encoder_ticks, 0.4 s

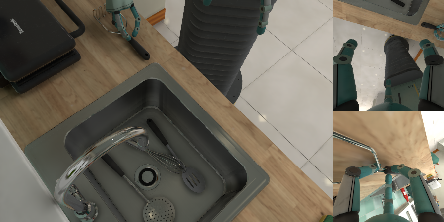R joints 50 105 -76 140 -116 37 155, 318 -366 201, 46 33 -82, 43 73 53, 25, tips 0 -29 146, 13 8 147, -15 9 147. L joints 125 1 -91 71 -101 125 -61, 448 -64 500, 0 0 -100, 0 -100 0, 142, tips 0 82 147, 71 -41 147, -71 -41 147. Torso joints 380. Camera 979 -235 974, -44 3 -90, -8 99 7
2618,3247,1183,3641,732,2473,3816,25,0,-29,146,13,8,147,-15,9,147,3465,2054,1016,2851,899,3474,1353,142,0,82,147,71,-41,147,-71,-41,147,380

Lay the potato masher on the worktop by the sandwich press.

2619,3190,1265,3662,643,2706,3896,39,0,-34,146,22,13,147,-24,14,147,3465,2054,1015,2850,899,3474,1352,142,0,82,147,71,-41,147,-71,-41,147,380
